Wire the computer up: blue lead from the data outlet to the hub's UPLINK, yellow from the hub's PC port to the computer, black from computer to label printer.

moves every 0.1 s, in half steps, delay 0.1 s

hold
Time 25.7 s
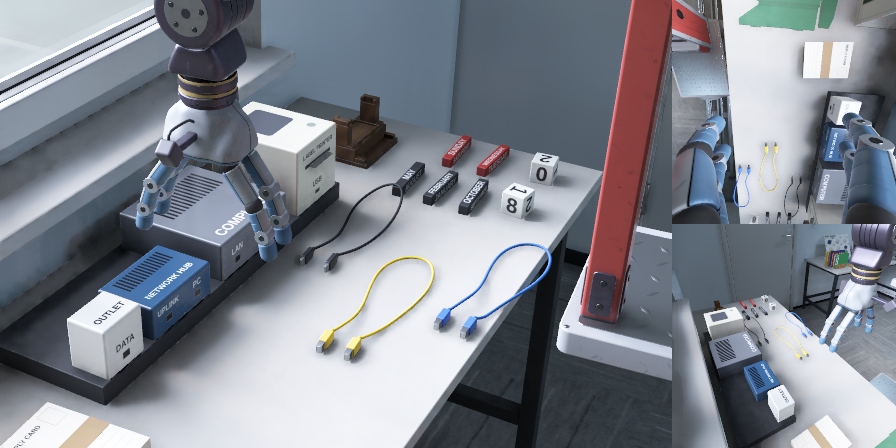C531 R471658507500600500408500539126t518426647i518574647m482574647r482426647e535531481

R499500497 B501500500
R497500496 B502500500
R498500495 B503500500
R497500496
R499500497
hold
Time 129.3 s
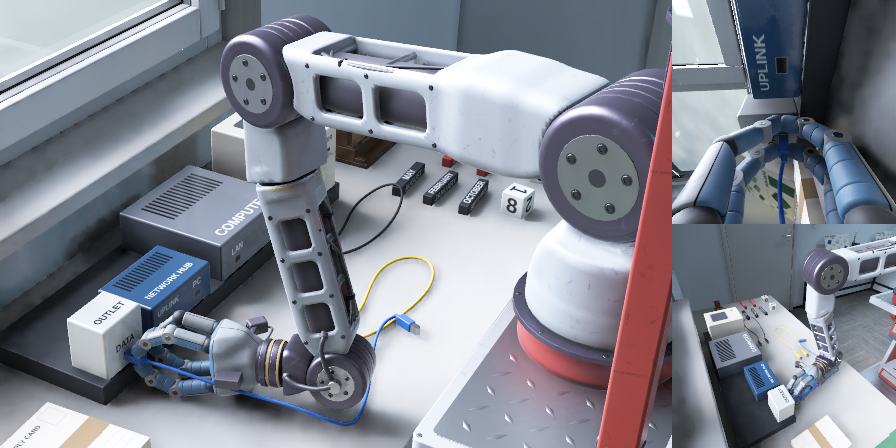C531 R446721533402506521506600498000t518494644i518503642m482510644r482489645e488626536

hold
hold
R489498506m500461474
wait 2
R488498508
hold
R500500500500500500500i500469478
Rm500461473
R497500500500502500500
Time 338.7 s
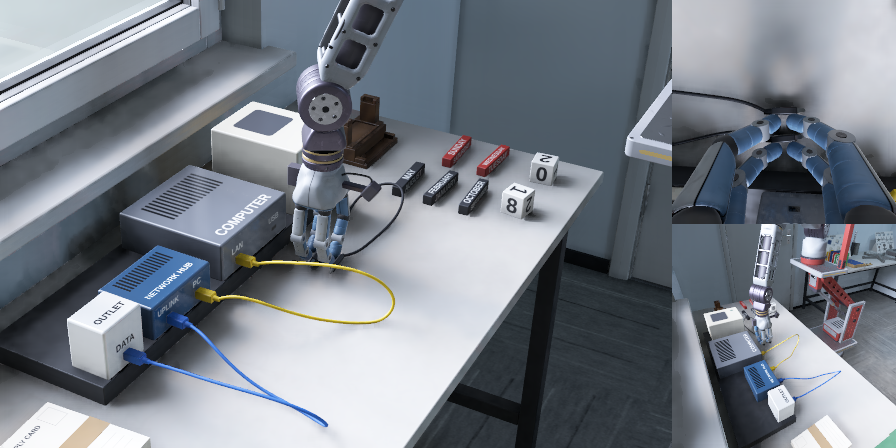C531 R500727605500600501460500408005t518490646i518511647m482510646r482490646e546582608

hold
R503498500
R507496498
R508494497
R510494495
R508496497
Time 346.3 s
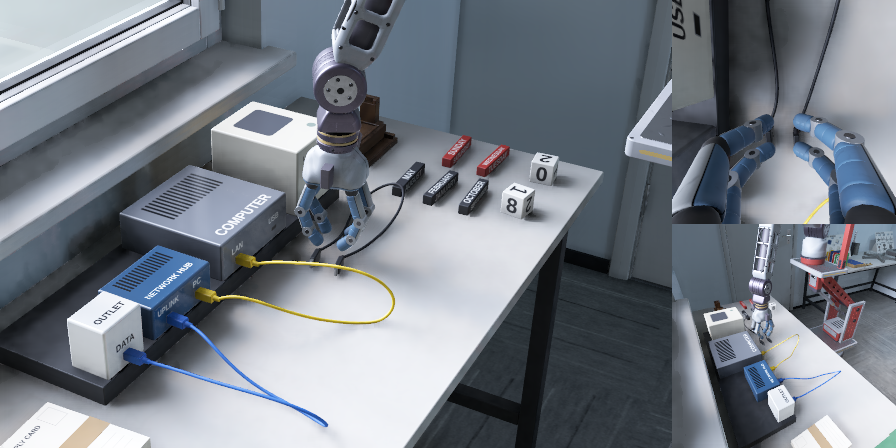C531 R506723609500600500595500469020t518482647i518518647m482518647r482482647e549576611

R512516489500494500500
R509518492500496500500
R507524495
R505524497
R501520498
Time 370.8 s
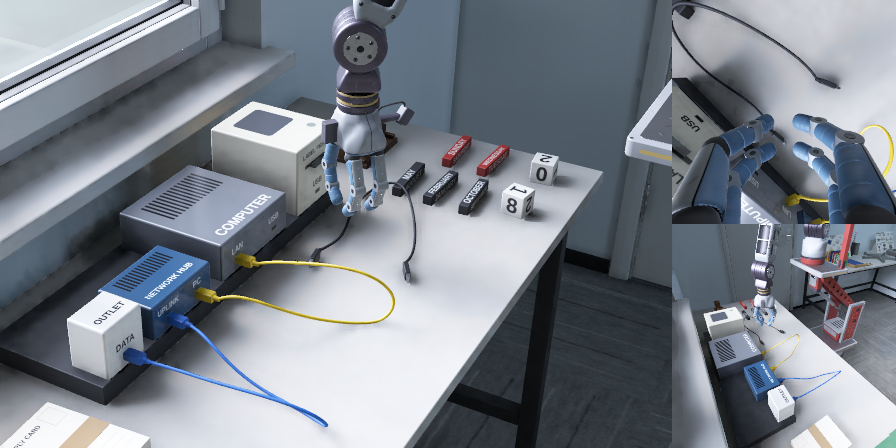C531 R512707610500600499545500411020t519482646i518518646m482518647r482483646e556561611

R503500505 B500503500
R503500505 B500504500
R505500507 B500504500
R505500510 B500505500
R507500511 B500506500
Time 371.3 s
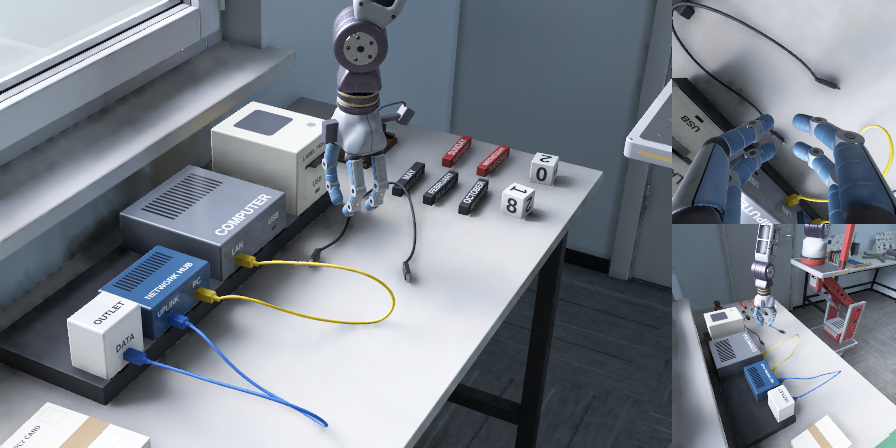C531 R512707610500600499545500411020t519482646i518518646m482518647r482483646e555560611

R507500514 B500507500
R508500515 B500508500
R507500516 B500509500
R508500515 B500509500
R510500516 B500510500
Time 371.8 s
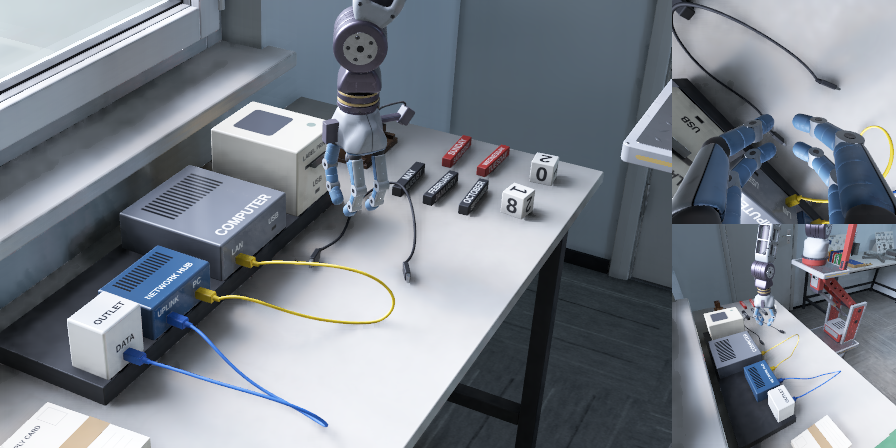C531 R512707610500600499545500411020t519482646i518518646m482518647r482483646e553560610

R511500520 B500511500
R511500520 B500512499
R512500523 B500512499
R512500523 B500513500
R513500524 B500514500
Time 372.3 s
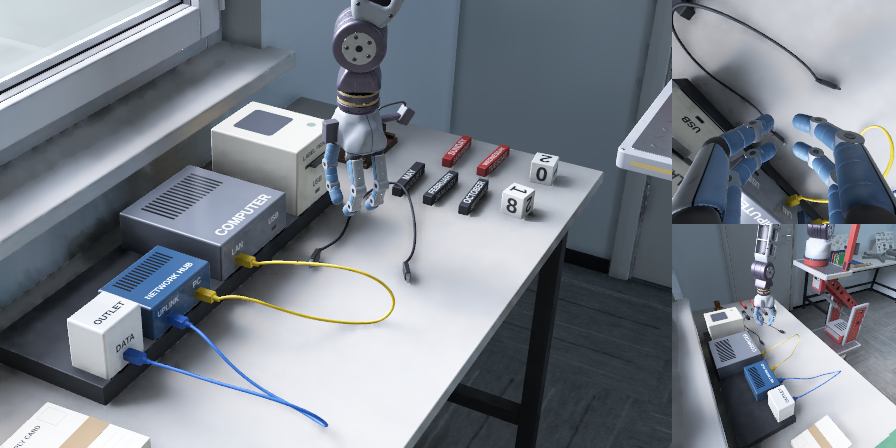C531 R512707611500600499545500411020t519482646i518518646m482518647r482483646e551559609

R516500524 B500514500
R516500527 B500515500
R515500526 B499515500
R513500527 B499516500
R517500530 B500516500
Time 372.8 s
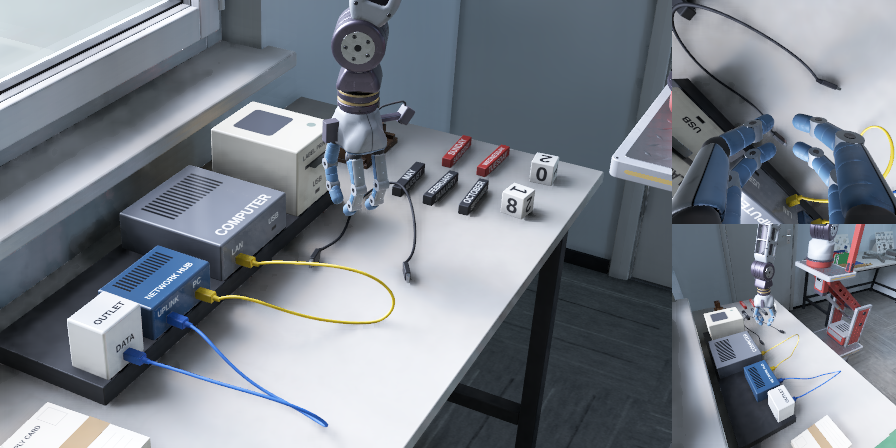C531 R512707610500600499545499411020t519482646i518518646m482518647r482483646e549558607

R515502531 B500517500
R518500531 B500517499
R518500531 B500518499
R517500533 B500518500
R518498531 B499519500
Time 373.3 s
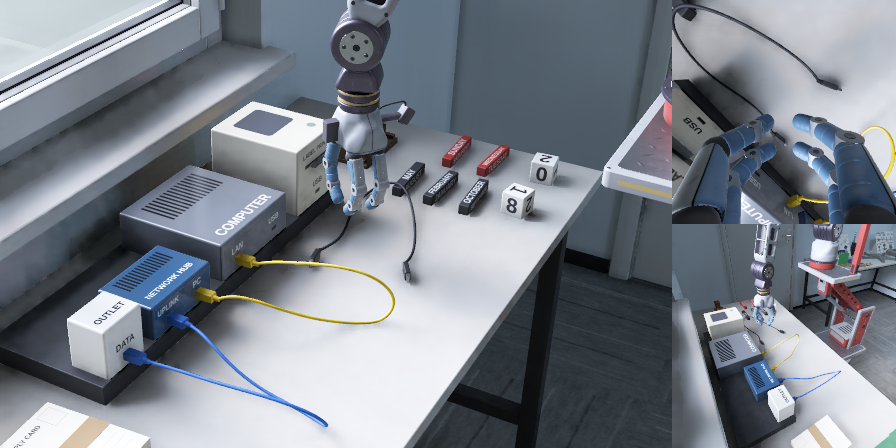C531 R512708611500600499545499411020t519482646i518518646m482518647r482482646e547557606

R517500533 B500518500
R520500533 B500519499
R517502533 B500519500
R520500532 B499519500
R518500534 B500519500
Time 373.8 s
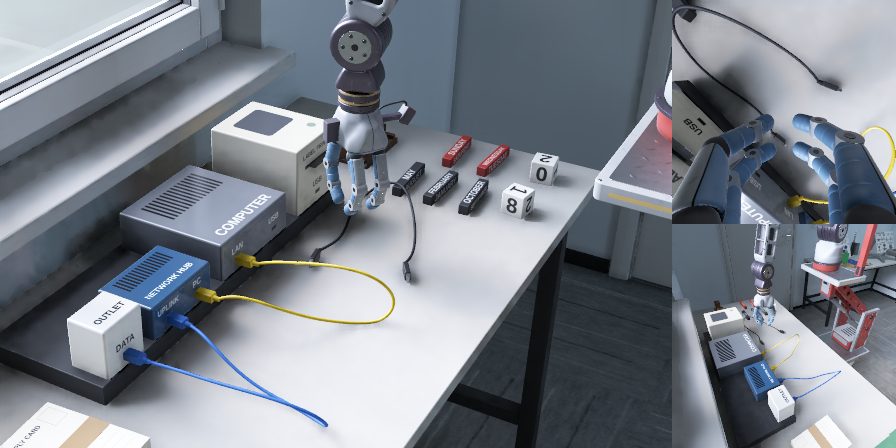C531 R513707611500600499545500411020t519482646i518518646m482518647r482482646e544556604

R521498534 B500519500
R517500533 B500519500
R520500532 B499519500
R518502534 B500519499
R518500534 B500519499
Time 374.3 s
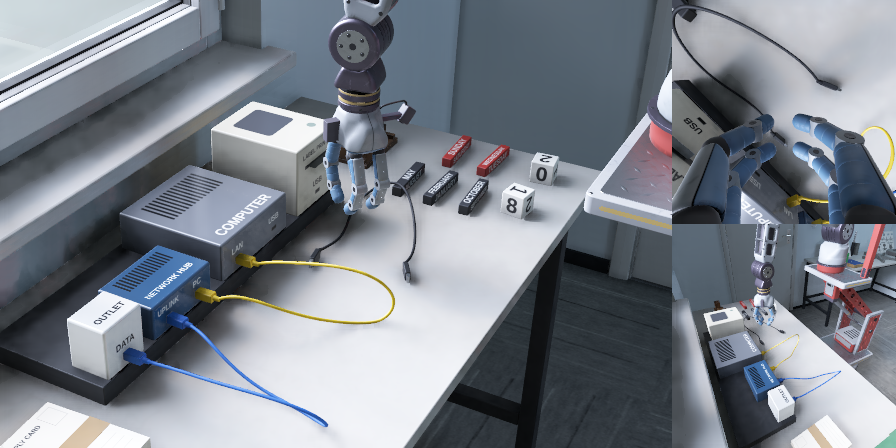C531 R513708611500600499545499411020t519482646i518518646m482518647r482482646e542555601

R516500534 B500519500
R520498532 B499518500
R518502531 B500518500
R518500531 B500518500
R515502531 B500518500
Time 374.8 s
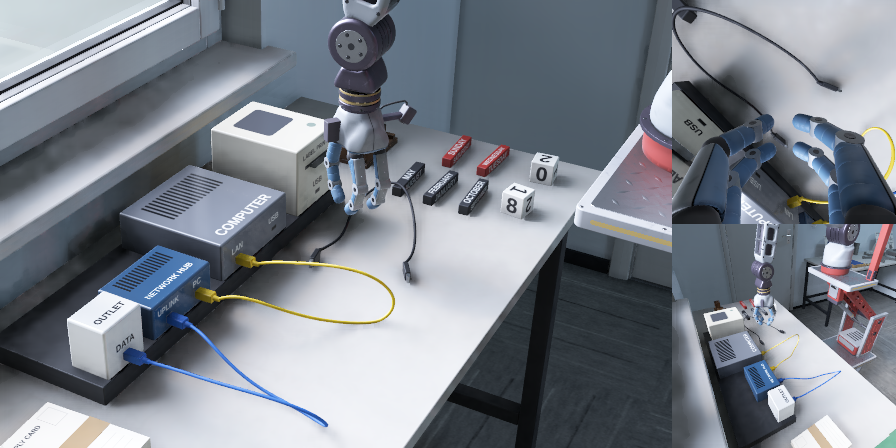C531 R513708611500600499545500411020t519482646i518518646m482518647r482482646e540555600

R519498530 B499517500
R517500530 B500516499
R516498527 B500516500
R514502530 B500516500
R515500526 B499516500
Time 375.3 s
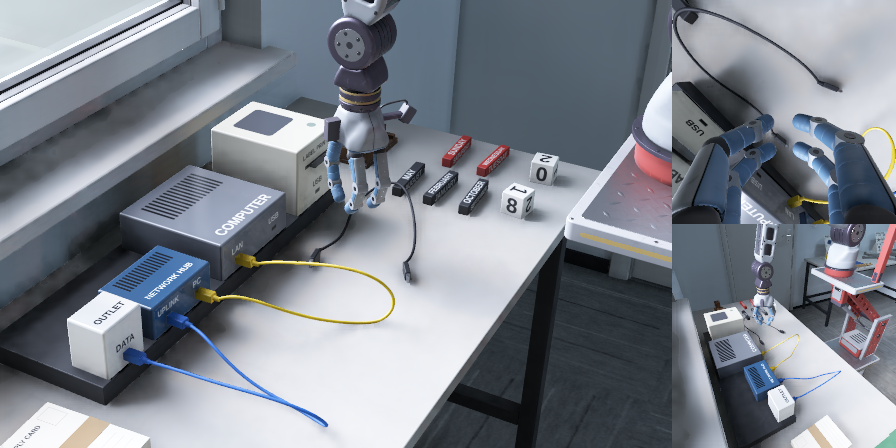C531 R513708611500600499545499411020t519482646i518518646m482518647r482482646e539555598

R514500527 B500515499
R515498523 B500514500
R513500524 B500513500
R513500522 B499513500
R510502522 B500512499
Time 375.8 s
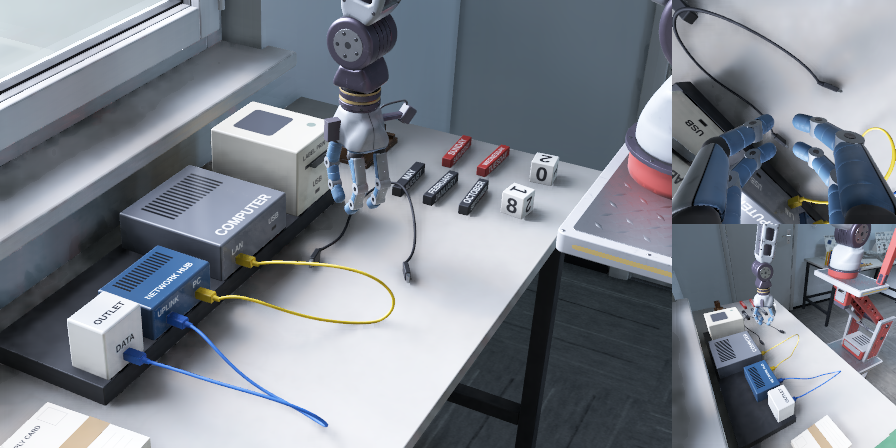C531 R513707611500600499545500411020t519482646i518518646m482518647r482482646e538555597

R512500520 B500511500
R510500519 B500511500
R513498516 B499510500
R508502515 B500509500
R508500515 B500508500
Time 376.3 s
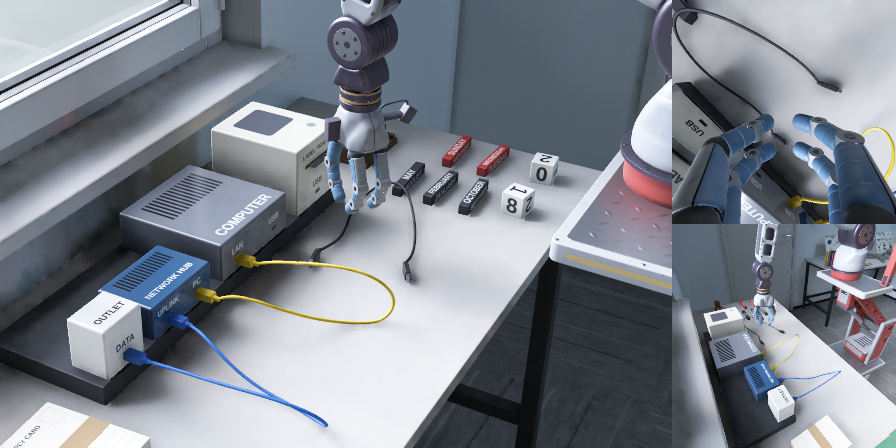C531 R513708611500600499545500411020t519482646i518518646m482518647r482482646e538555596

R504502514 B500508500
R508498512 B500507500
R505500510 B500506500
R506500508 B500505500
R505500507 B500504500
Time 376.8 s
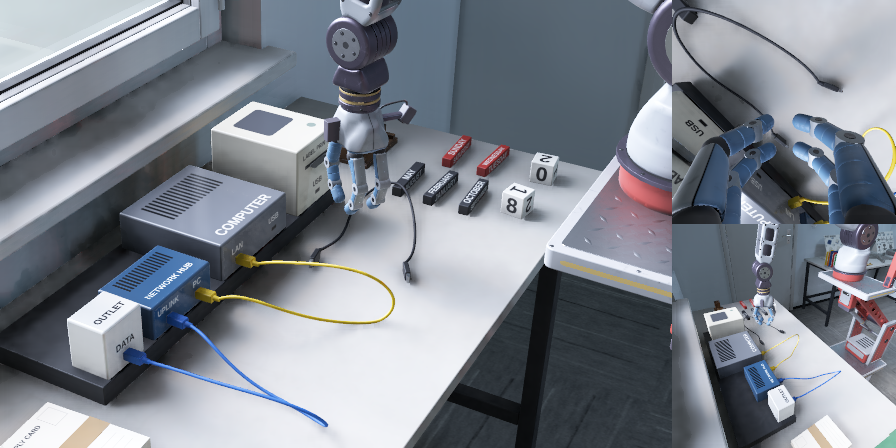C531 R513707611500600499545500411020t519482646i518518646m482518647r482482646e537555595

R502502507 B500503500
hold
R500500503 B500501500
hold
hold
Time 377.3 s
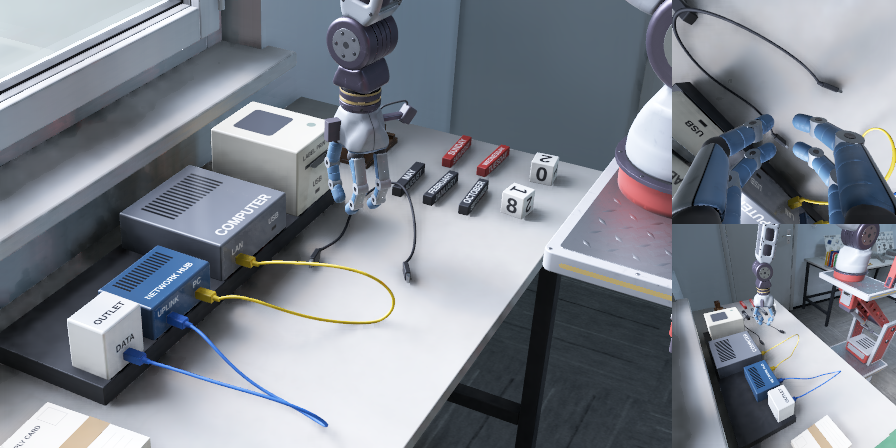C531 R513708612500600499545500411020t519482646i518518646m482518647r482482646e537555595

hold
R500500500497506500500
R500500500494514498500
R500500500491522498500
R499500502488528498500
R500500500488530498500
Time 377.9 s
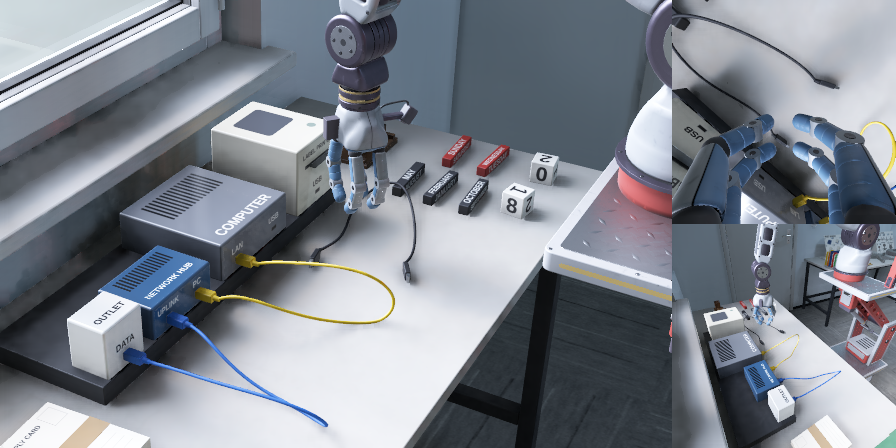C531 R513708611501600496537496407020t519482646i518518646m482518647r482482646e538556596

R500500500487530497500
R500498500487530497500
R500498503488532498500
R502498501488530498500
R500498500487530497500
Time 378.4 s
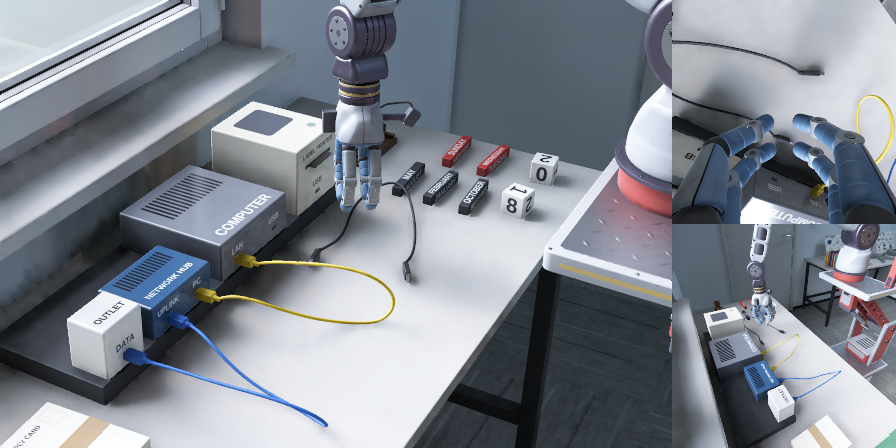C531 R513707611500599485509485402020t519482646i518518646m482518647r482482646e540557600

R500500500487530497500
R501500498488530498500
R503500500488530498500
R502498501486530498500
R502500501486530498500
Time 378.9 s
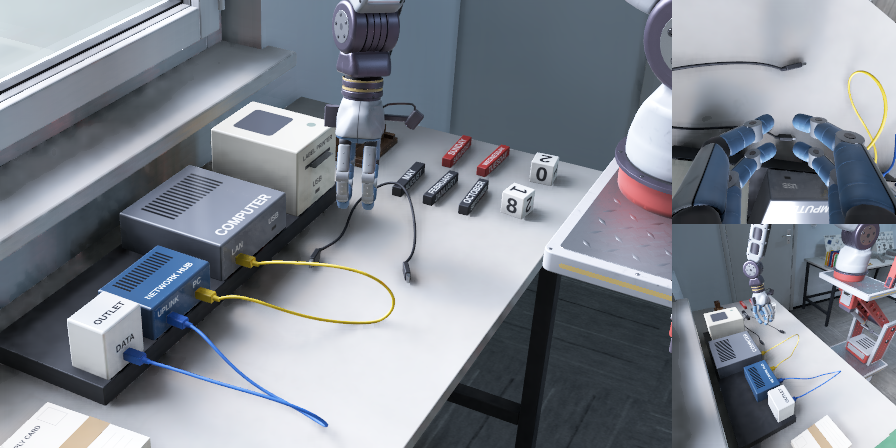C531 R513707611497597476485476404020t519482646i518518646m482518647r482482646e541558603

R500500500488530498500
R501498498488530498500
R500498500487532497500
R502498501487532497500
R500500500487530497500
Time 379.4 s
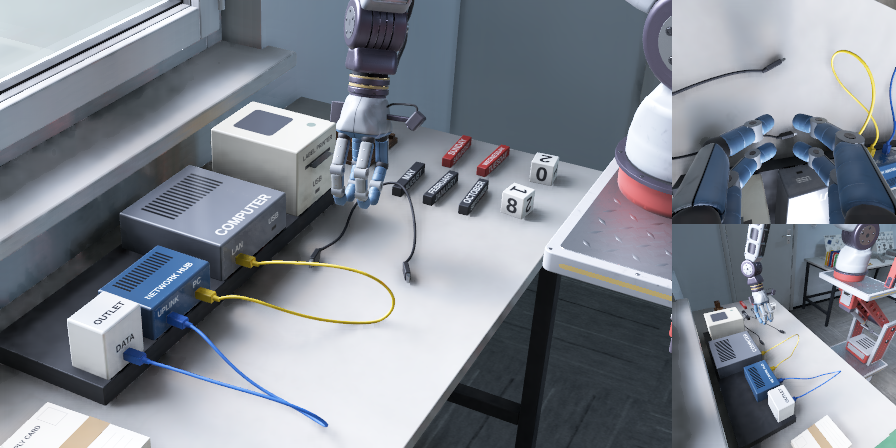C531 R513707611491593466458465416020t519482646i518518646m482518647r482482646e544560608

R500500500488530498500
R500500500488530498500
R501500498488530498500
R501500498486530498500
R503500500487530497500
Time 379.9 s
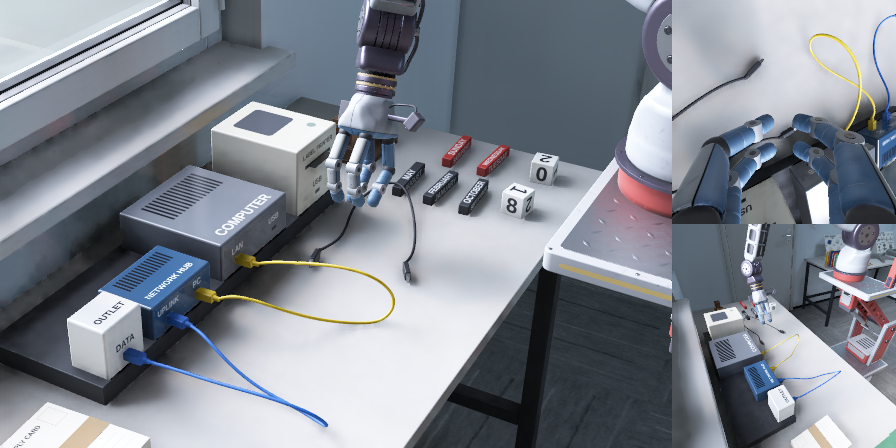C531 R513706610483590460437459434020t519482646i518518646m482518647r482482646e547562611

R502500501487530497500
R501498498488530498500
R502500501488532498500
R503498500488532498500
R501500498487530497500
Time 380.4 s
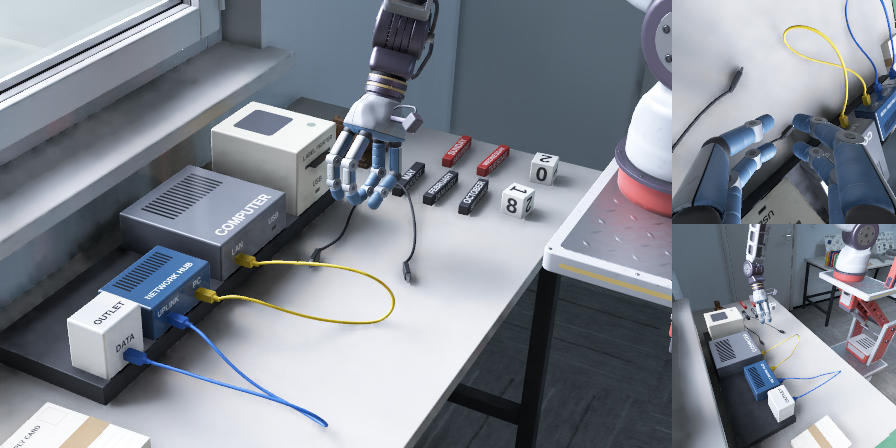C531 R513706610475586456423455455020t519482646i518518646m482518647r482482646e549563614

R501500498487530497500
R500502500486530498500
R499502502484526497500
R497504503478520495500
R495506503474516494500
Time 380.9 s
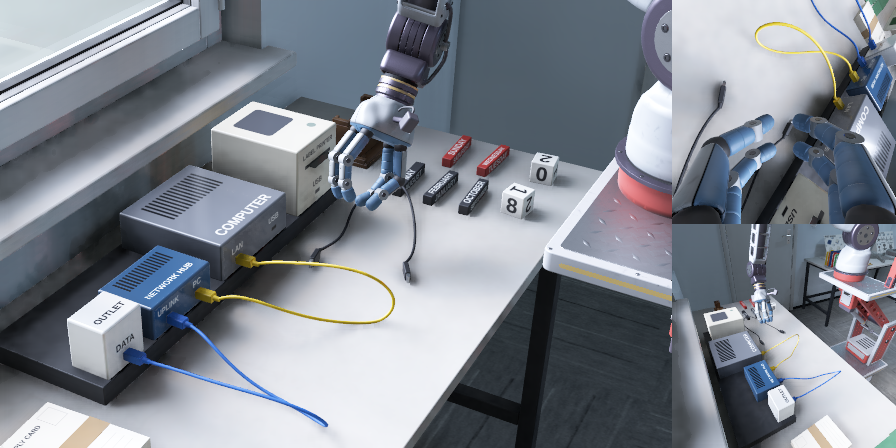C531 R513706610465581453413453484020t519482646i518518646m482518647r482482646e552566618

R493508505472516492500
R492508504471514494500
R490508505471514494500
R492508506471514494500
R490508505471514491500m500499500
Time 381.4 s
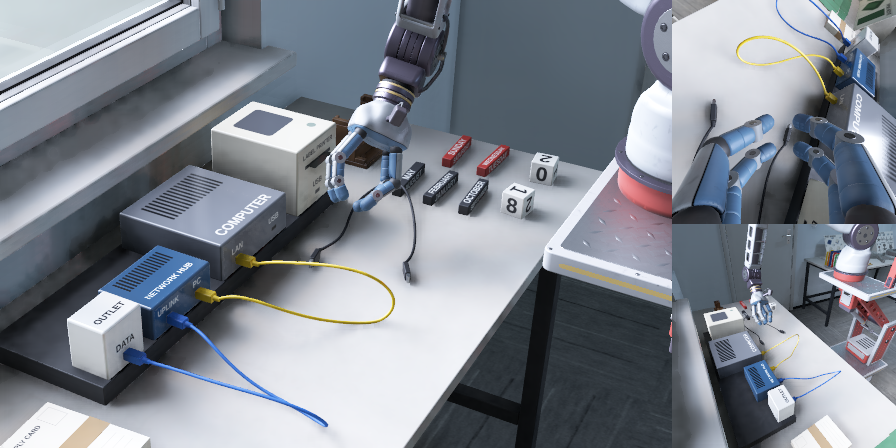C531 R511708611463571440410457504020t519482646i518518646m482518647r482482646e552573623

R490508505470514493500
R492508504471514494500
R493508505471514494500
R493508505472514492500
R492508504471514491500
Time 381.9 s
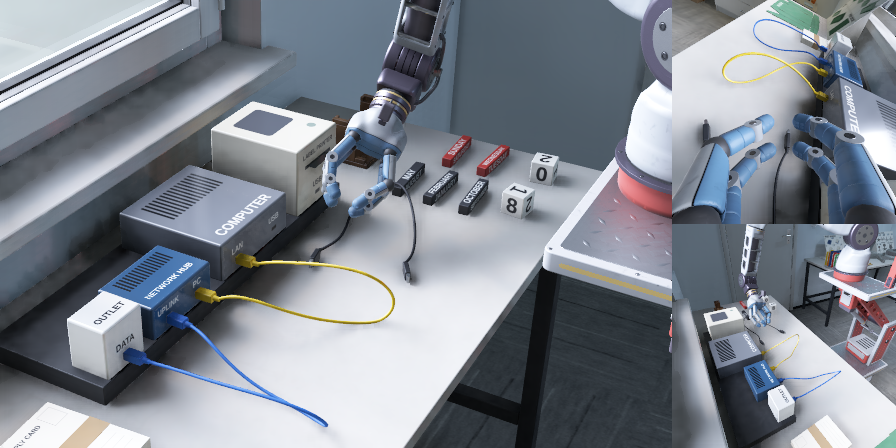C531 R509709612459556428409468527020t519482646i518518646m482517647r482482646e553587629

R493506502471516494500
R492508504471516494500
R495508503471514494500t500501500i500499500
R495508503470514493500t500503499i500496499m500495498r500504499
R493506505471514494500t500501500i500500501m500500499r500501500
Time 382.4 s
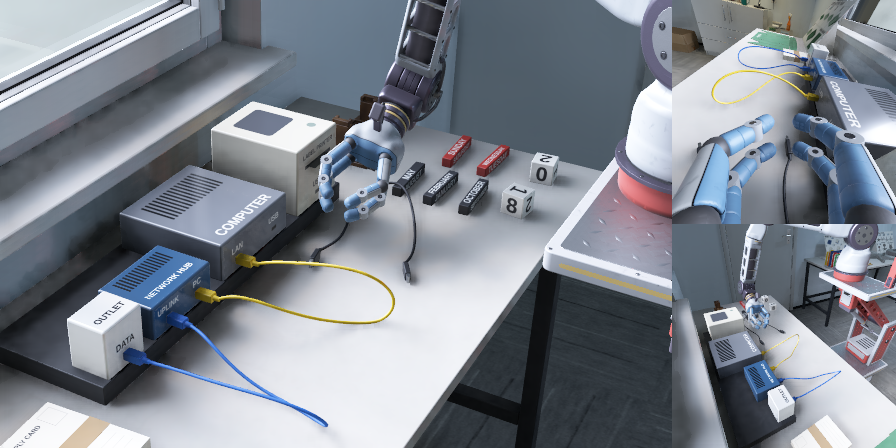C531 R507710612453540421412483544019t519482646i518517646m482517647r482482646e554598633

R490506505471514494500m500501500
R490508502472514492500r500499501
R487518497478512495500
R484528491487508497500
R482532487
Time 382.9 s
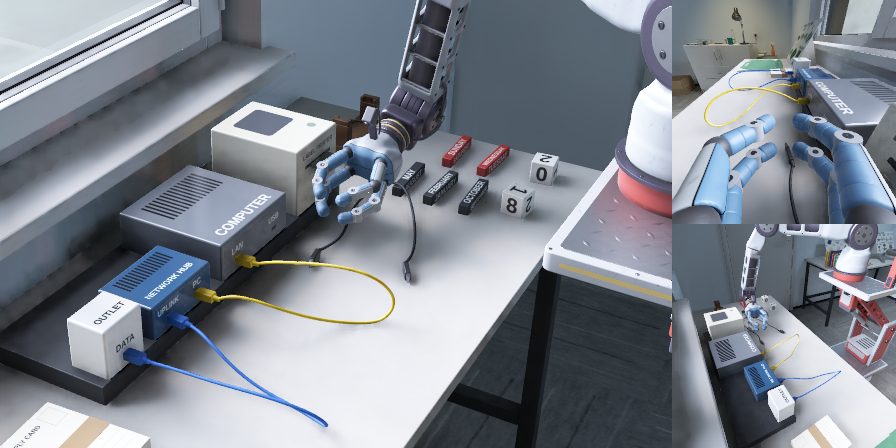C531 R504712613447526420416498555018t519483646i518517647m482517646r482483647e555607634

R485526490
R491514495
hold
hold
R500500500
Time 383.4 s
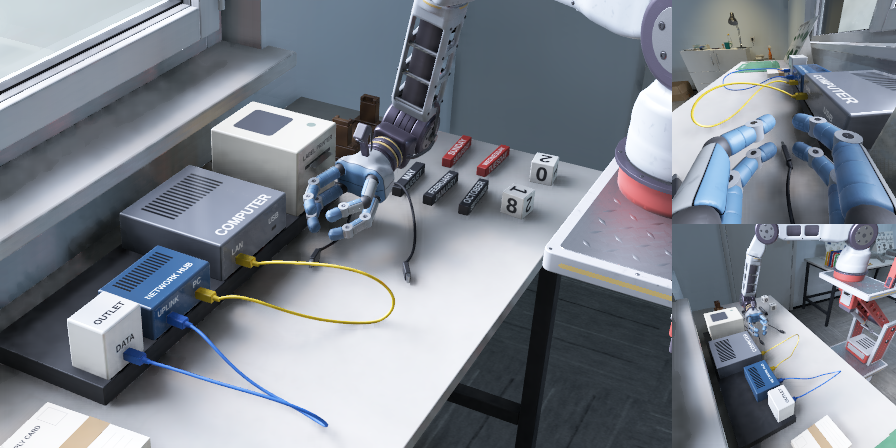C531 R502717611446524420417500556018t519483646i518517647m482517646r482483647e553613633

R498504499
R497506497
R496510499
R496510499
R494512498
R495510496
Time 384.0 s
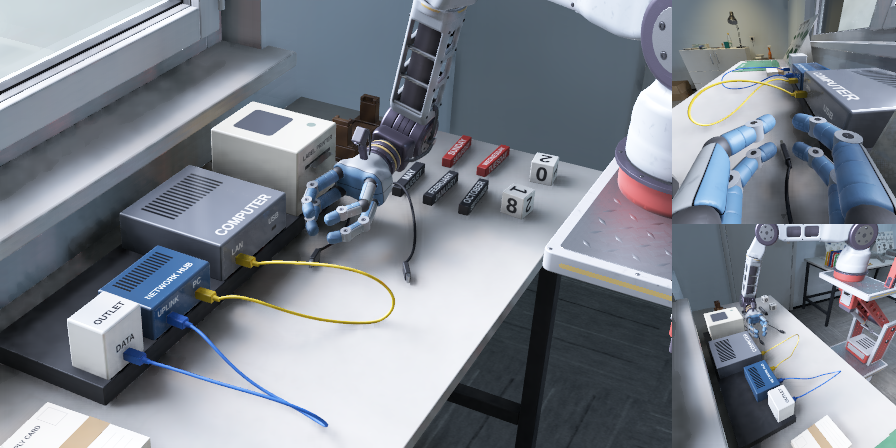C531 R501719610446524420417500556018t519483646i518517647m482517646r482483647e552615633

R494510498
R494510498
R494512498
R497512497
R497512497
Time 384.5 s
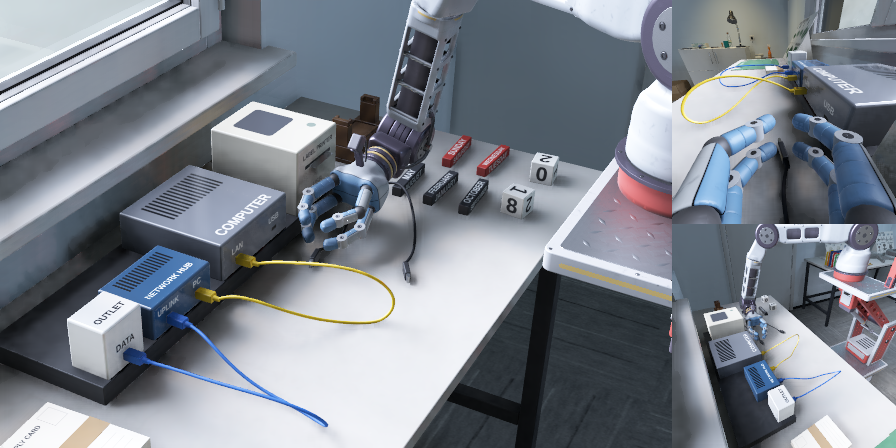C531 R499722610446524420417500556018t519483646i518517647m482517646r482483647e551618632

R497512497
R497512497
R498512496
R498510496
R497508497
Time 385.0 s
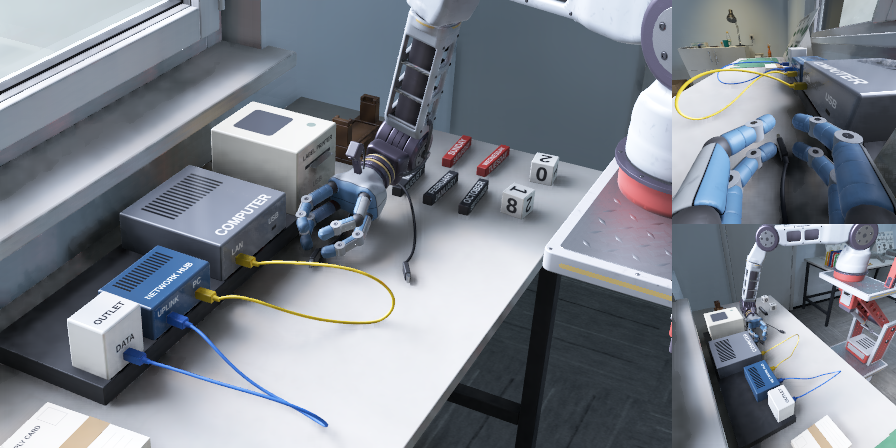C531 R499725609446524420417500556018t519483646i518517647m482517646r482483647e551621632

hold
hold
hold
R500502500
R500504500t500501500i500498499m500499500r500501499
R502506501t500502499i500495498m500497499r500504498
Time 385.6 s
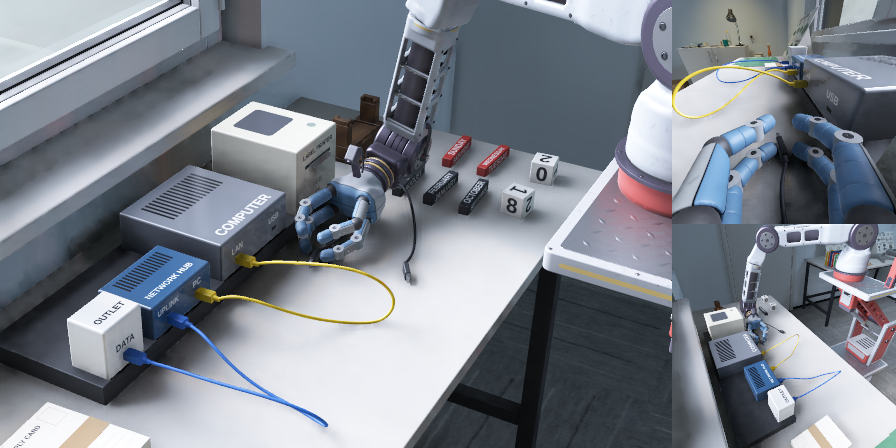C531 R498726609445524420417500556018t519483646i518517647m482517646r482483647e551622632

Rt500507498i500488496m500490497r500511496
Rt499500500i500499500m500499500r500501500
Rt500504499i500494498m500493498r500506498
Rt500509497i500488495m500487495r500513495
Rt500517492i500477488m500476488r500524488
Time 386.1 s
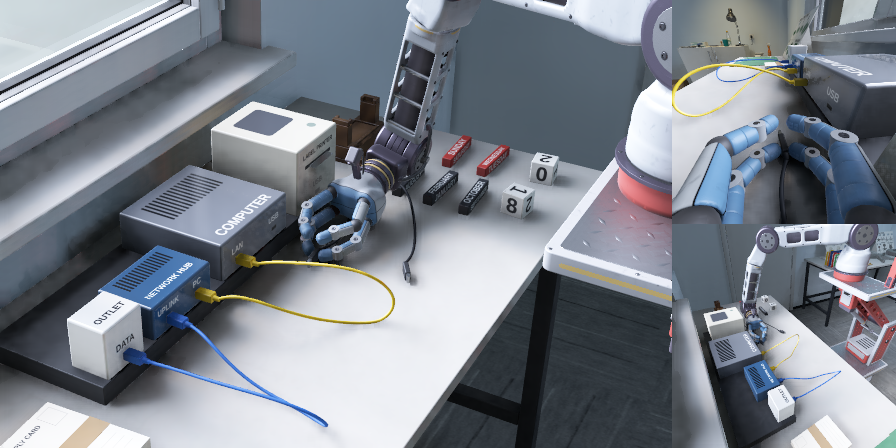C531 R499726609445524420417500556007t518487645i518510645m482512645r482489645e551622632

Rt500515493m500477488
Rt500494503i500510504m500504502r500495503
Rt500497503i500505504
Rt500499503i500503504r500495502
Rt500502501i500500502
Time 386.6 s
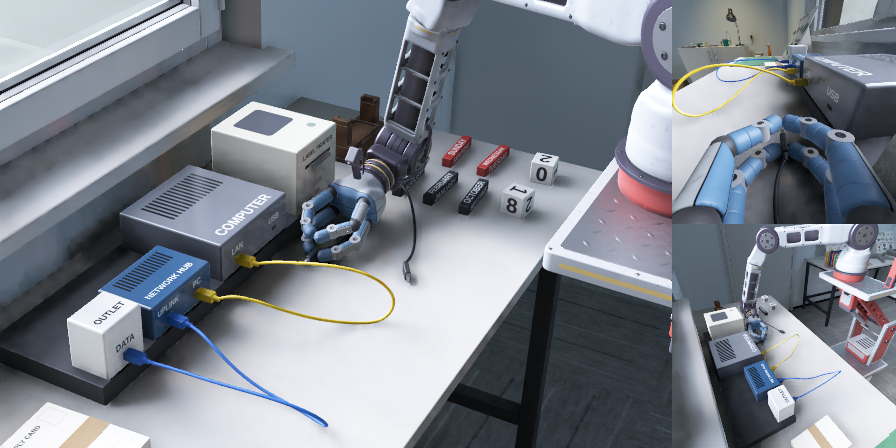C531 R499726609445524420417500556002t518490645i518508644m482512646r482488646e551622632

Rt500504500i500497501r500499500
Rt500505500i500496500
Rt500504499i500494498m500493498r500507498
Rt500515492i500478488m500477489r500524489
Rt500502499i500497499m500498500r500502500
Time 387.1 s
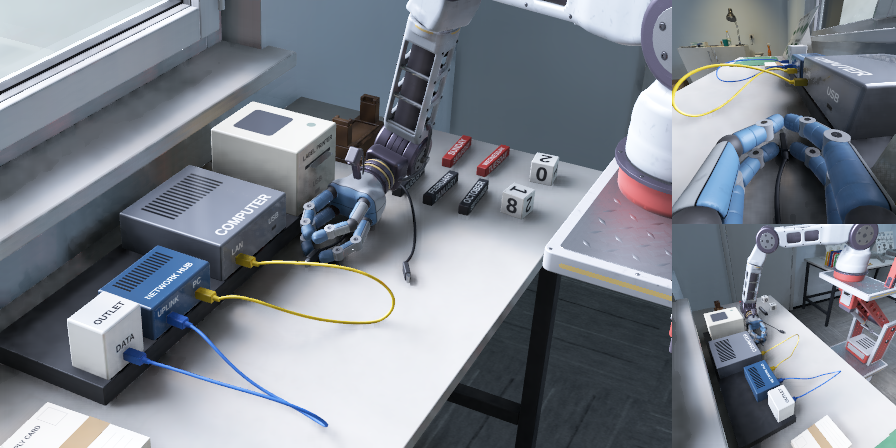C531 R499726609445524420417500556000t518494647i518506647m482511646r482488646e551622632

Rt500507497i500490495m500493497r500507497
Rt500519489i500472483m500475486r500526486
Rt500531478i500458466m500459470r500541469
Rt500534475i500455461m500457466r500544465
Rt500533476
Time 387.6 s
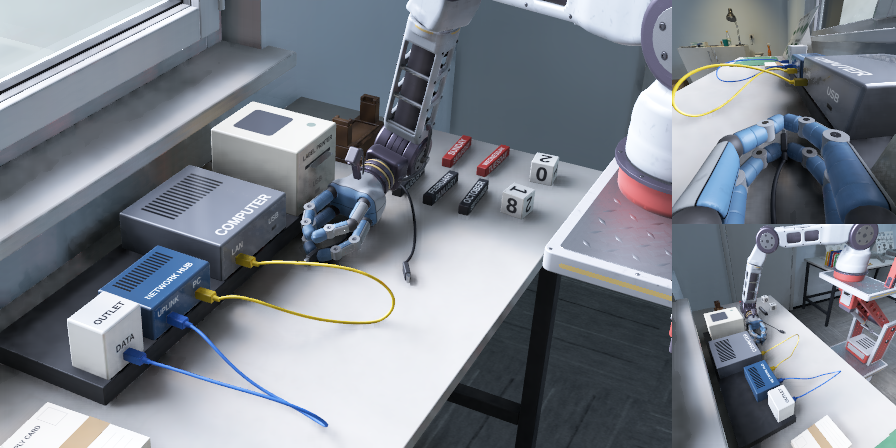C531 R499726609445524420417500556000t518495646i518505646m482509645r482491645e551622632

Rt500532476
hold
R501500498
R503490497
R504478498
R507466498495504496500
R510464498494510492500
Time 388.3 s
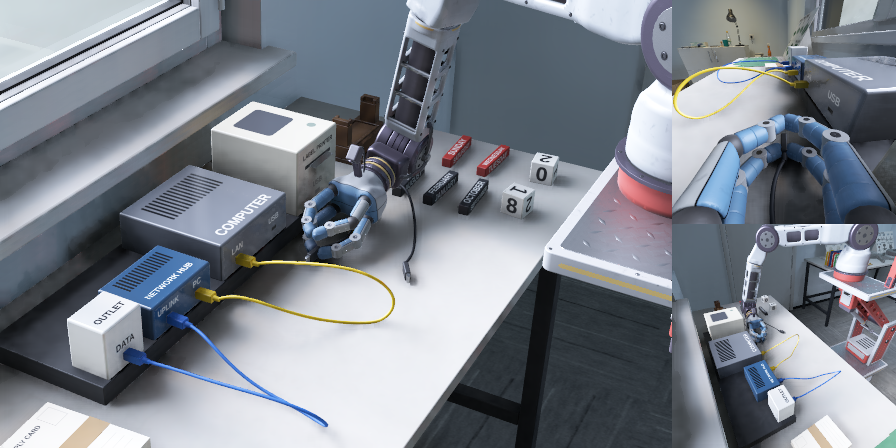C531 R499724608445524420417500556000t518496645i518505646m482509645r482491645e551618632

R511468493490514487500
R511472493489518485500
R511476493487520484500
R510476495487520484500
R508474496487518484500
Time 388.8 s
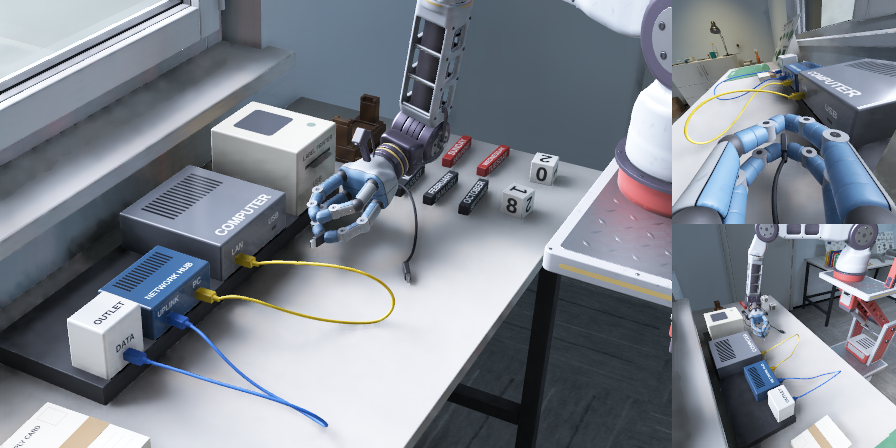C531 R502716607437525426427515567000t518496645i518505646m482509645r482491645e554608634

R510476495487518484500
R507482495486520486500
R505490494485520487500
R507492495485520487500
R508492496485520487500
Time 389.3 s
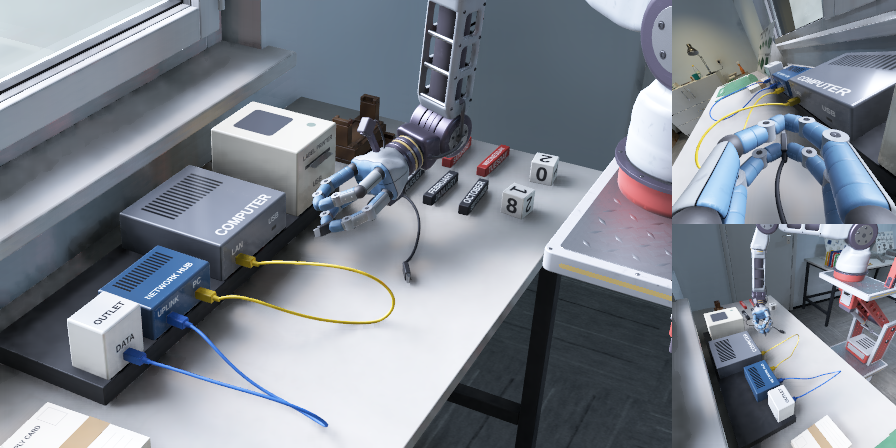C531 R503712606429525435442532575000t518496645i518505646m482509645r482491645e556603634

R507494495482520487500
R505494494483520489500
R505494494483518489500
R505492494483518489500
R504494495482520490500
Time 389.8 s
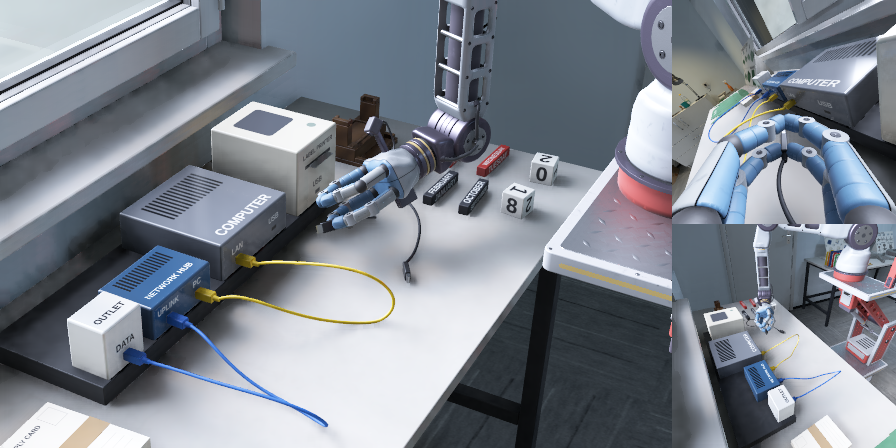C531 R504710605421524444459548578000t518496645i518505646m482509645r482491645e557600635

R504496495482520490500
R503498497481520492500
R503498497481520492500
R503496497482520493500
R504496498482520493500
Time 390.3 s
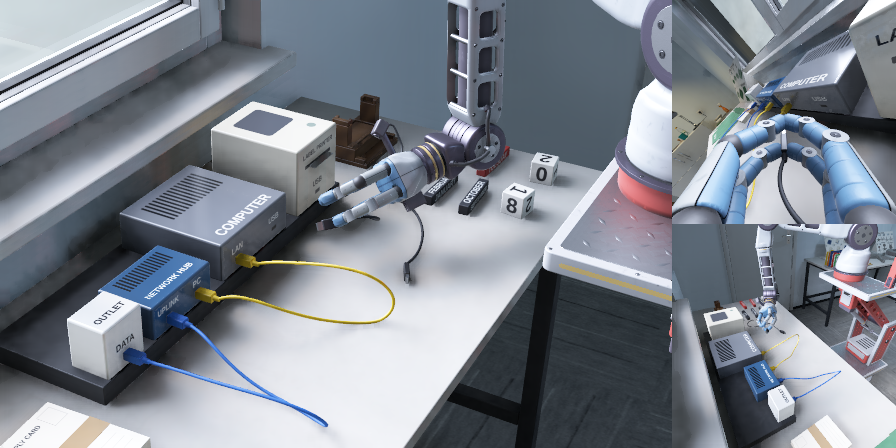C531 R505709605414523454477563574000t518496645i518505646m482509645r482491645e558600635

R504496495482520493500
R504498495480520493500
R503500497481520494500
R501500498480520496500
R501500498481520497500
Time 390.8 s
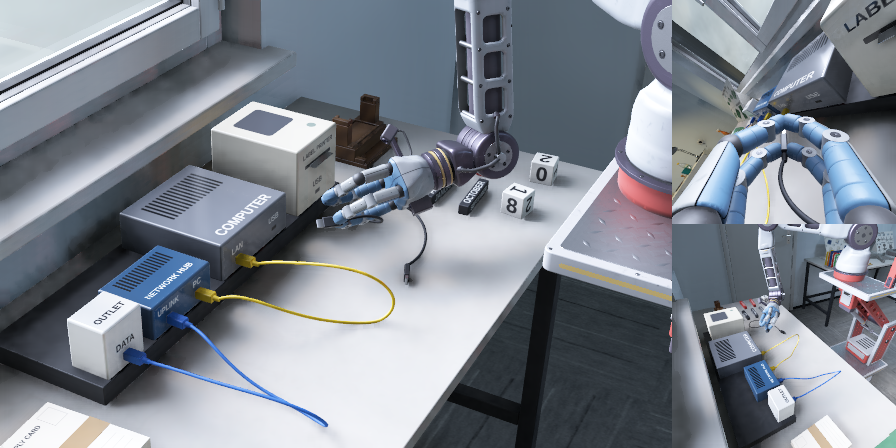C531 R506708604408521466493575566000t518496645i518505646m482509645r482491645e558602635

R501500496480520496500
R503500497480520496500
R501500496480520499500
R501502498480520499500
R500502497480520499500
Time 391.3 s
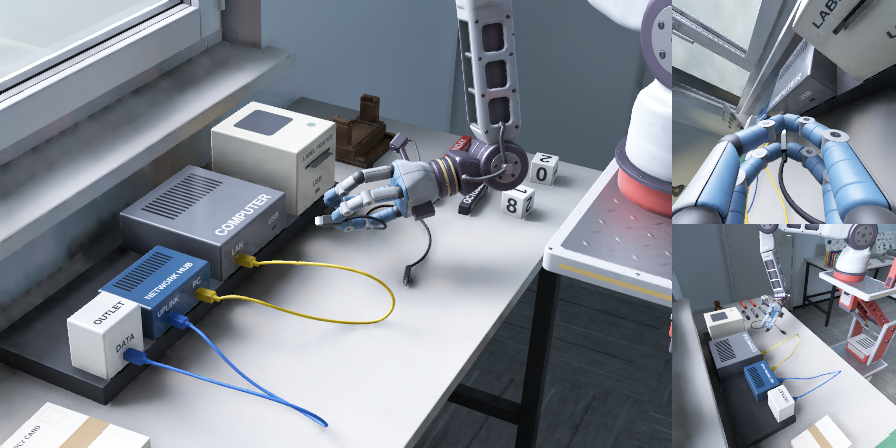C531 R506708604404519479505585552000t518496645i518505646m482509645r482491645e556605634

R500502497480520502500
R498504496480520502500
R500506497480520502500
R498504499480520502500
R498504499480522502500
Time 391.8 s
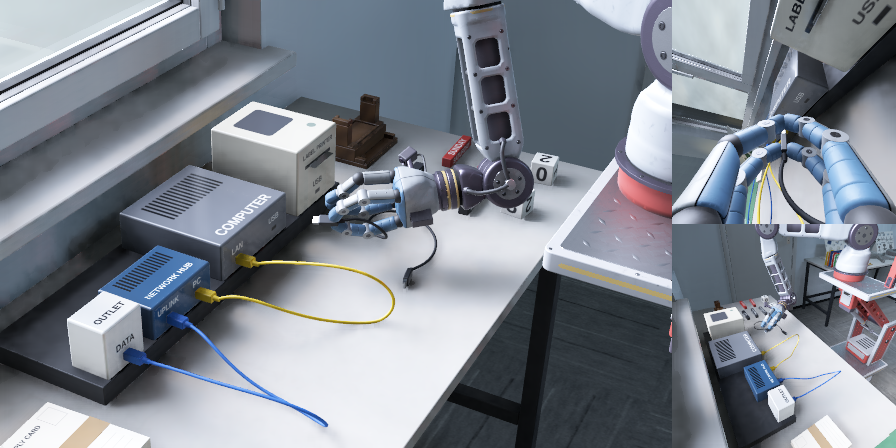C531 R506709604402516493513593535000t518496645i518505646m482509645r482491645e552610632

R497504497480522502500
R498506499481520504500
R498506499481520507500
R498508499481520507500
R496508499482520506500
